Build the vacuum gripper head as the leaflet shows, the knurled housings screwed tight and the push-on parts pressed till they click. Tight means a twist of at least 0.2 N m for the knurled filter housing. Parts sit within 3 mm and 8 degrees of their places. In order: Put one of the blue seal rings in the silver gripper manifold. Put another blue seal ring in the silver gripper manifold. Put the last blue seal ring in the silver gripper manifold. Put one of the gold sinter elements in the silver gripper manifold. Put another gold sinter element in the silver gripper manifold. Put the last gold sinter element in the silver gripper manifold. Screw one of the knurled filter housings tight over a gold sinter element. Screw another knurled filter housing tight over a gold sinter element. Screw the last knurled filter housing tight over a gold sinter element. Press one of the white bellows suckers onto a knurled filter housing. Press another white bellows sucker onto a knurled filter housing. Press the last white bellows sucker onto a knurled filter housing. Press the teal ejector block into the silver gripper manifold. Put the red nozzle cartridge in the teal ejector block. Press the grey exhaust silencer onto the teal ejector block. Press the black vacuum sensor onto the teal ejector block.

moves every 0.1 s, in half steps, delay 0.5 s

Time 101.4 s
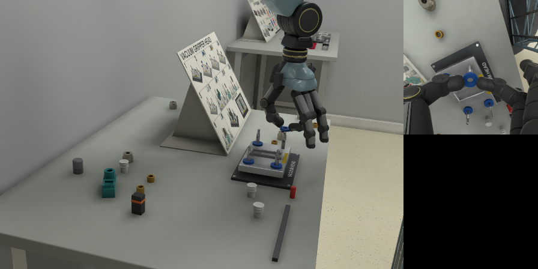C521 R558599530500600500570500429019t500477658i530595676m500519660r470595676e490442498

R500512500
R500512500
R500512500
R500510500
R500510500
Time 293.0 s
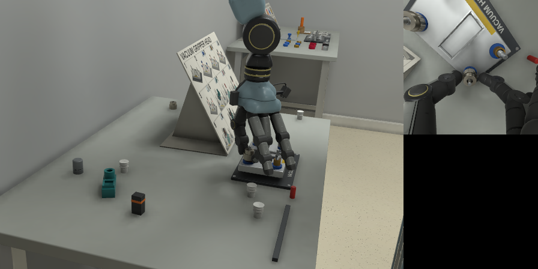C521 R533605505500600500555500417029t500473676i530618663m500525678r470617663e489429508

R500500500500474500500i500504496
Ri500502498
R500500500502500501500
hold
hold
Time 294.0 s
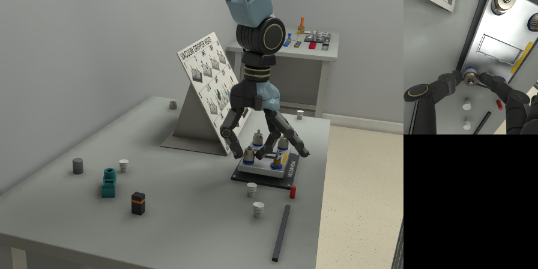C521 R533605505500600500600500502029t500473676i530625657m500525678r470625657e495431474

R500500500500592500500t500514494i500494505m500479491r500494505
R502500501499608502500t500523490i500493506m500466483r500493506e481494612
R501498498499610502500t500526488i500493506m500462480r500492506
R501498498498610499500i500492506r500492506e491500619
R500498500498610499500i500492506m500463481r500492506
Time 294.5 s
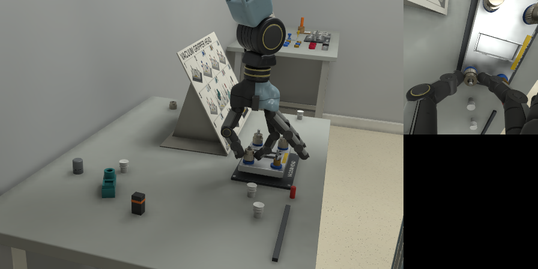C521 R533606505500600501599500488023t500476676i530625657m500522678r470625657e494431478

R500498500497610501500i500492506r500492505e501506623
R501498498499610502500i500492505r500492505e506512629
R501498498499610502500i500492505r500492505
R500498500497608501500r500492505
R500498500497608501500i500494503r500492505e528530629
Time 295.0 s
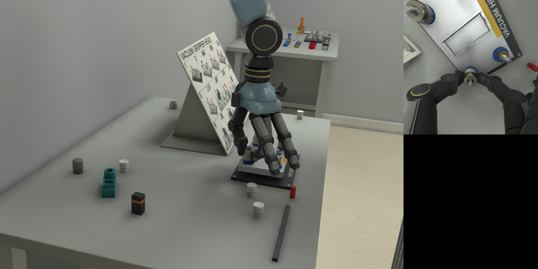C521 R533606505500600501550501413019t500477675i530616664m500520677r470616664e490429504

R498498499497608501500r500493504e536536634
R498498499499610502500i500496502e544544637
R498498499499610502500i500495502
R498498499499610502500e565562631
R498498499499608502500
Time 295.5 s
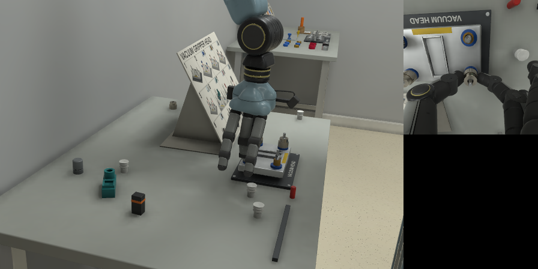C521 R532606505500600501453501412019t500477675i530605672m500520677r470604672e492433535

R500500500499608502500i500498501e583576622
R500498500499602502500
R498498499499566502500
R498498499499524502500
R498498499
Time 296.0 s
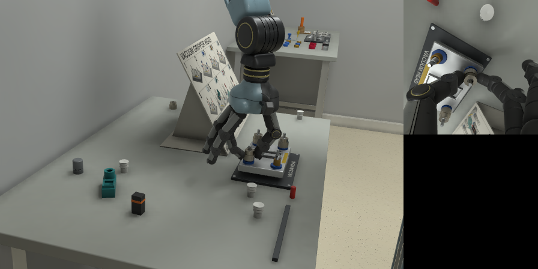C521 R533606506500600501400500492019t500477675i530597675m500520677r470597676e503445569

hold
Rt500520492m500472487
R498500499500490500500t500507498m500490497e497498498
R498500499500482500500t500499500m500500501e491492492
R498500499500476500500m500501500
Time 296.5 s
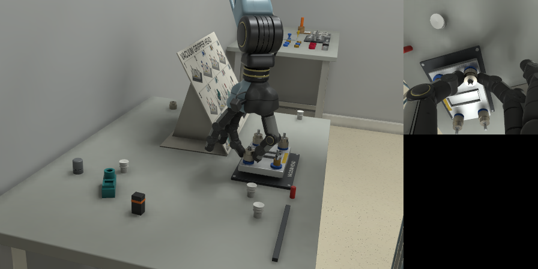C521 R533606505500600501419500558019t500477675i530595676m500520677r470597676e518459589

R498500499500466500500
R500500500500438500500t500500499m500500499
R500498500500410500500t500498499m500501499e432436410
R500498500500396500500
R501498498500394500500m500501500e434436382
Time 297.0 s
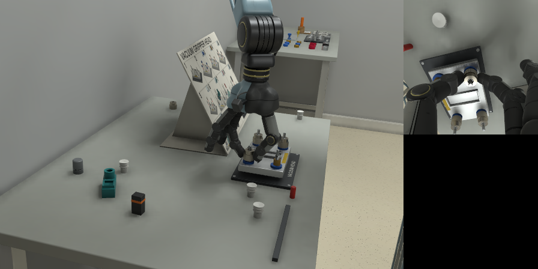C521 R533606505500600500416500554022t500476676i530595676m500521678r470597676e518458589

R501498498501396498500e442442378
R500500500501396498500
R500500500501396498500i500509496m500501500r500508496
R500498500501396498500e467464373
R501498498503396499500t500500501i500510494r500510494
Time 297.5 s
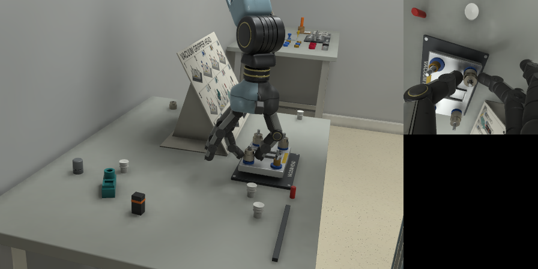C521 R532606505499600500400499495026t500473675i530595676m500523677r470597676e505446571

R500500500502396501500t500501501
R502500501501396498500e487482381
R502500501501396498500t500501500i500502499
R500500500500396500500
R500500500502396501500e502496388
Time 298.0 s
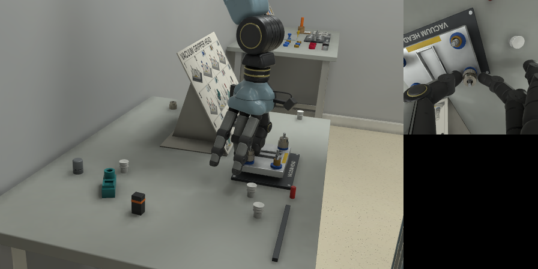C521 R533606505500600500439500421027t500473675i530600674m500524677r470601674e493434540

R500498500503396499500
R502498501503396499500i500503498r500503498
R502500501502398501500e514506395
R502500501500402500500i500508494r500508495
R500500500500422500500t500499500i500509494m500501501r500508494
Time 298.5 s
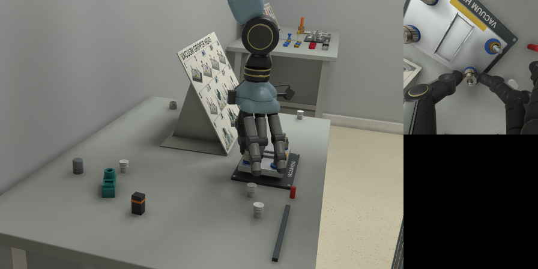C521 R533606505500600500538500408028t500473676i530608670m500524677r470608669e489430511

R500500500502446501500
R500500500502474501500i500506496r500504496
Ri500505496r500505496
R499500502500500500500i500504496
Ri500503497
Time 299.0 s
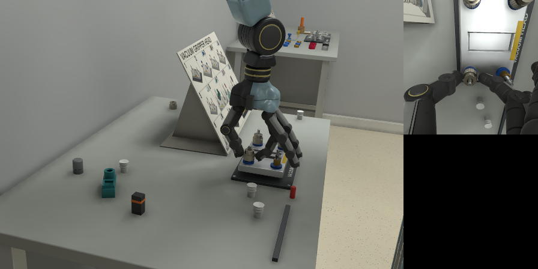C521 R533606505500600500597500477028t500473676i530611667m500524677r470613667e492430484

Ri500505496r500505496
R500500500500502500500t500502500i500505496m500498500r500507494
R502500501500504500500t500505500m500494500
R502500501500510500500r500504496
R500500500500520500500t500505500m500494500
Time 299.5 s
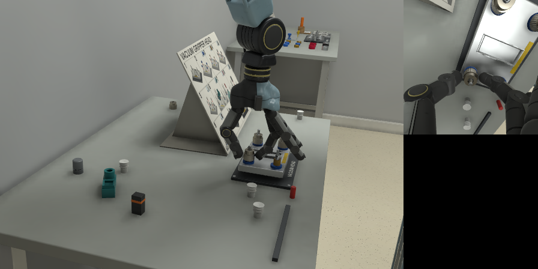C521 R533606505500600500600500502029t500473676i530621660m500525678r470617664e495432475

R500500500500534500500t500505498m500493497r500501499
R500500500500564500500t500514494i500498502m500478490r500499501e485492567
R500500500500592500500t500523490i500494505m500464482r500496503
R500500500500608500500t500526488i500491507m500462480r500492506e480488614
R500498500499610502500i500491507m500462480r500492506
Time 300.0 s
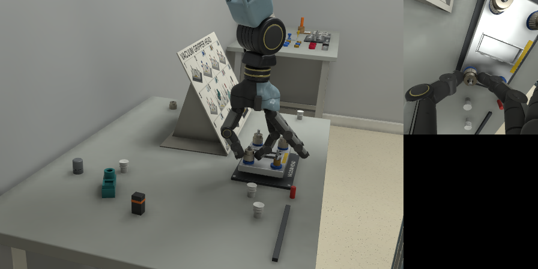C521 R533606505500600500600500499023t500475676i530623658m500522679r470624658e494431476

R500498500499610502500i500494504r500492506
R500498500497610501500i500497502r500492505e497504618
R500498500497610501500r500492505e501506623
R500498500498608499500r500493504e507510624
R501498498500608500500r500493504
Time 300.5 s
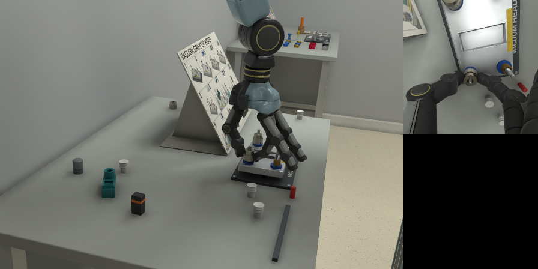C521 R533606505500600501580501439019t500477675i530616664m500519678r470617663e491430493

R501498498499610502500e519522627
R501498498499610502500i500502498r500495502e527530633
R500498500497608501500
R500498500497608501500r500496502e544542637
R500498500499610502500r500496502e556554637
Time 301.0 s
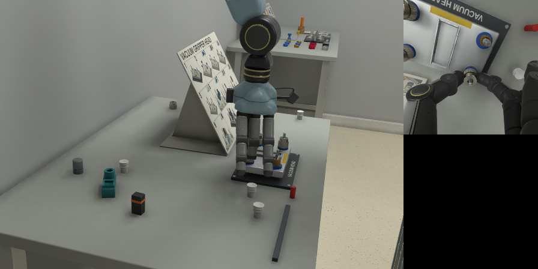C521 R532606505500600501491501400019t500477675i530606672m500519678r470605671e490431523

R500498500499610502500e565562631
R500498500499608502500e576570629
R501500498499608502500
R500500500499602502500e585576607
R498498499499566502500
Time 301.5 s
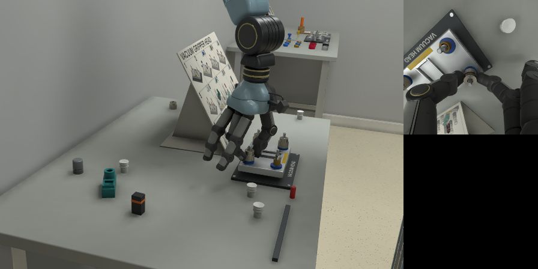C521 R532606505500600501411500454019t500477675i530602674m500519677r470598675e497439556

hold
hold
hold
R498500499500492500500t500520492i500505497m500471486
R498500499500484500500t500507498i500502499m500490497
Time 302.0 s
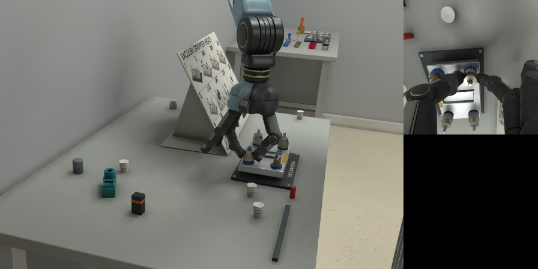C521 R533606506500600501412500548019t500477675i530602674m500519678r470595676e516457587

R498500499500476500500t500499500i500501500m500500501
R498498499498466499500i500499500m500501500
R501498498498438499500e454456446
R501500498500410500500t500499500i500498502m500500499
R501500498500396500500t500498500i500501500m500503500r500505497e425430388
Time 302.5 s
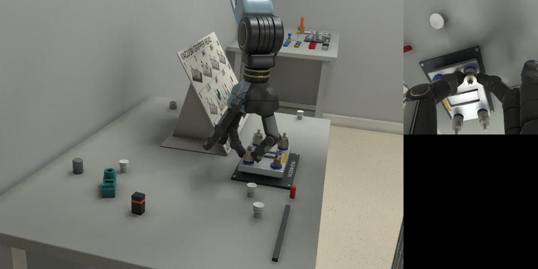C521 R533606506500600501418499557019t500477675i530602674m500519678r470595676e519459590

R498498499501394498500m500502499e431432380
R500498500501394498500i500503499r500505498
R500498500501394498500i500506496m500501500r500505498
R500498500501396498500i500508495r500508496e458456372
R500500500501396498500t500501500i500512492r500514491
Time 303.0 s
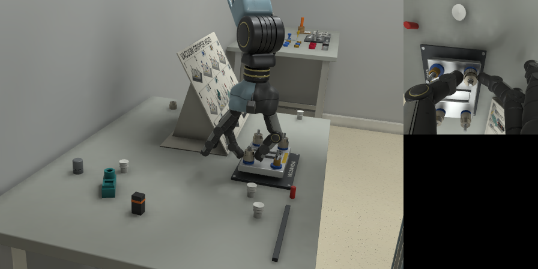C521 R533606505500600500401500515025t500474676i530601674m500522678r470595676e509450578

R502500501500396500500t500501500i500509493r500514491
R500500500502396501500i500507495r500511492e480478381
R501500498503396499500i500505496r500508494
R501500498503396499500
R502498501501396498500i500506496e497488388
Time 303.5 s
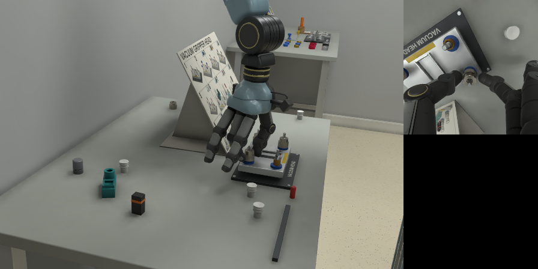C521 R532606505500600500432500427029t500472676i530605672m500525678r470603672e494436546

R502498501500398500500i500505496
R501500503500398500500i500506495
R502500501502396501500i500507494r500501499e510502387
R501500498503396499500i500506495r500502498
R501500498503400499500i500504496r500503497e520510389
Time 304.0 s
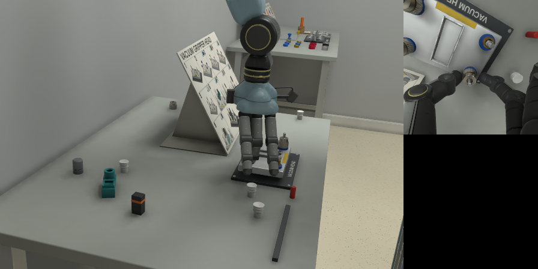C521 R533606505500600500520500402029t500473676i530613667m500525678r470620661e489430516

R500500500502422501500t500499500i500502498
R499500502500448500500
R501500503500474500500
Ri500501499m500501500
hold
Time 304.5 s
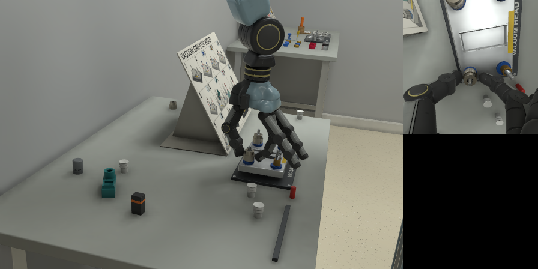C521 R533606505500600500592500460029t500473676i530622659m500525678r470622660e491430489

Rr500501500
Rt500502500m500498500
R500500500500504500500t500505500m500495500
R500500500500510500500
R500500500500520500500t500505500m500495500
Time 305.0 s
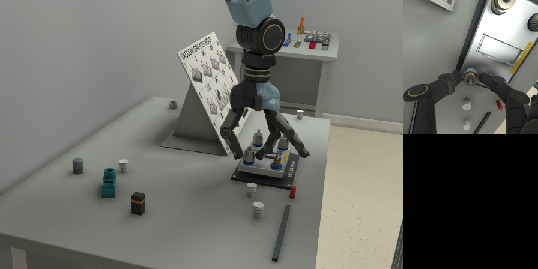C521 R533606505500600500600500502029t500472676i530624658m500525678r470624657e494432476

R500500500500534500500t500501500m500499500
R500500500500564500500t500510496i500497503m500485494r500496503
R500500500500592500500t500520492i500493506m500471486r500493506e481488595
R500500500500608500500t500526488i500493506m500462480r500493506
R500498500499610502500i500492506r500492506e487498618
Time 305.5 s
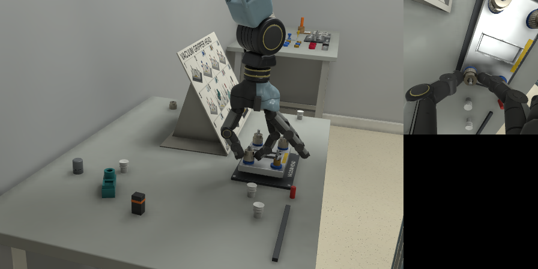C521 R533606505500600500600500497024t500475676i530624657m500522678r470625657e494431477

R500498500499610502500t500526489i500492506r500492506
R500498500497610501500i500492506r500492506
R500498500498610499500i500492505r500492505e502506624
R501498498498608499500i500492505r500492505
R501498498499608502500i500492505r500492505
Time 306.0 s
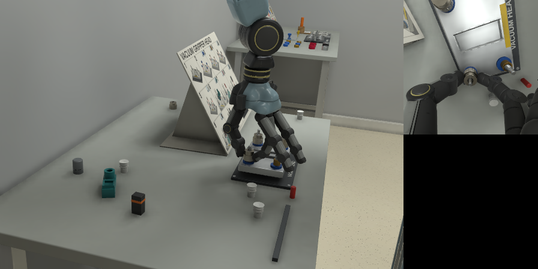C521 R533606505500600501573501432019t500477675i530618662m500520677r470618662e491430494

R501498498499610502500i500492505r500492505e520524623
R501498498499610502500e528530636
R501498498497608501500
R501500498497608501500e546544638
R501500498499610502500
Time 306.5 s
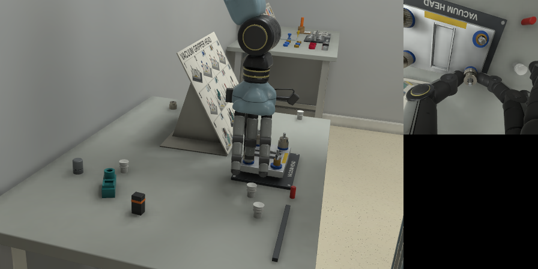C521 R532606505500600501481501402019t500477675i530606671m500519677r470606671e490431524

R501498498499610502500e566564632
R501500498499608502500e576570632
R501500498499608502500
R501500498499602502500e587578605
R499500497499566502500
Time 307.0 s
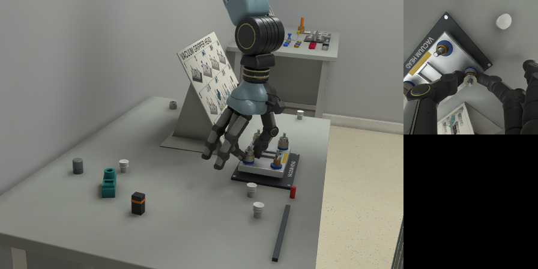C521 R532606506500600501407501463019t500477676i530599675m500519677r470599675e498440556

hold
R499500497499502502500
hold
R499498497499496502500t500519492m500471487
R499500497500490500500t500507498m500490497
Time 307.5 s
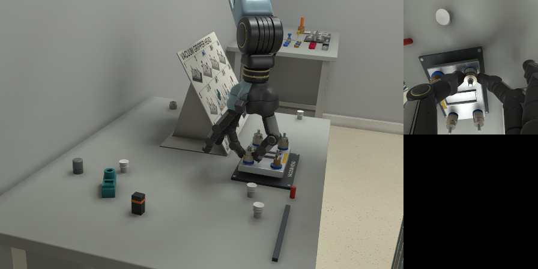C521 R533606506501600501416500554019t500477675i530599675m500520677r470599675e516457587

R499502497500482500500t500499500m500499500
R498500499500476500500m500500499
R498498499500466500500t500499500e474476474
R500500500500440500500m500500499
R500500500500412500500t500498500m500501500
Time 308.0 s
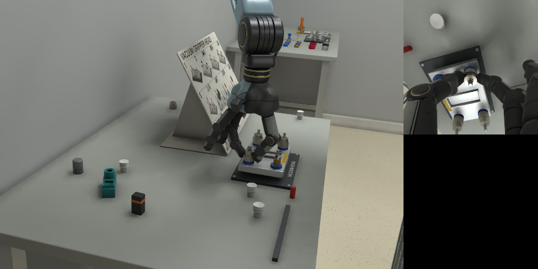C521 R533606506500600500418500558019t500477675i530599675m500520677r470599675e520460591

R499498497500396500500m500501500e424428390
R499498497501394498500e431434383
R500498500501394498500
R499498502501396498500i500505497r500505497
R500500500501396498500i500509494m500501500r500510494e457456376
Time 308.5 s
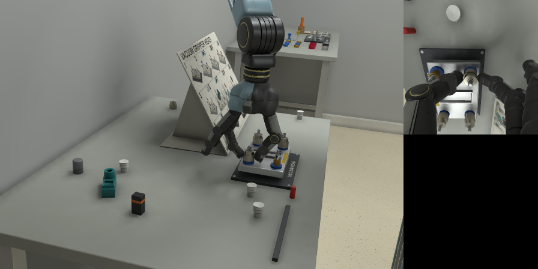C521 R533606505500600500403500524025t500474676i530599675m500523677r470599675e513454583

R501500498501396498500i500515491r500514491
R502500501500396500500i500514491r500514491
R500500500502396501500i500510493m500501501r500510493e478476373
R501498498503396499500i500505496r500507495e485480380
R501500498503396499500i500505496r500504496
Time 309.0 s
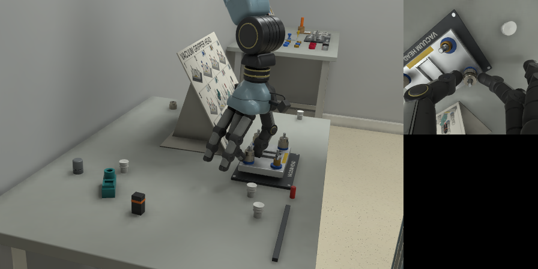C521 R532606505500600500425500434027t500473676i530602673m500523677r470601674e496438553

R502500501501396498500r500505496
R500500500500396500500i500504496r500505496
R500498500502396501500i500502498e506496393
R502500501502398501500i500504497r500503497
R502500501503398499500r500502498
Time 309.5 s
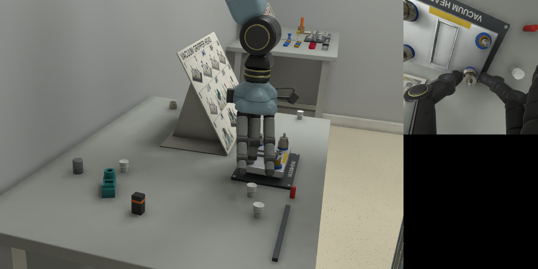C521 R533606505500600500511500401029t500473676i530617664m500525678r470617664e490431523

R500500500501400498500r500503497
R500500500500420500500r500505496e518512414
R499500502502448501500
R501500503502474501500i500501499
Re502502494
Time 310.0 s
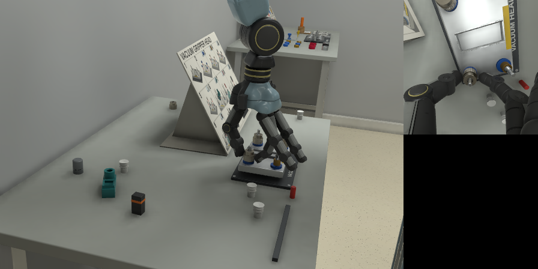C521 R533606505500600500587500451029t500473676i530621661m500525678r470620661e490430495

hold
hold
R500500500500506500500t500502500m500498500
R501500498500510500500t500505500m500495500
R500500500500520500500t500505500m500495500
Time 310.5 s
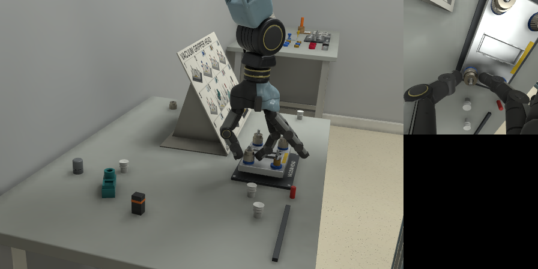C521 R533606505500600500600500503029t500473676i530624658m500525678r470624657e494432475

R502500501500534500500t500502500m500495500
R502500501500564500500t500505498m500493497
R500500500500592500500t500515494i500494505m500478490r500496503
R499500502499608502500t500525490i500493506m500466483r500493506e481490617
R499498502499610502500t500527488i500492506m500463481r500493506
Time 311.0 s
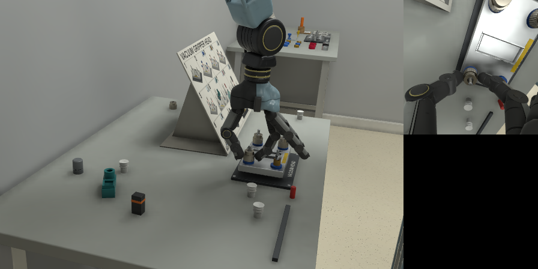C521 R533606505500600500600500499026t500474676i530624657m500523678r470625657e494432477

R500498500497610501500i500492506r500492506
R500498500498610499500i500492506m500463480r500492506e497502618
R500498500498610499500i500492505r500492506
R500498500499610502500i500492505m500463481r500492505e508514623
R501498498499610502500i500492505r500492505
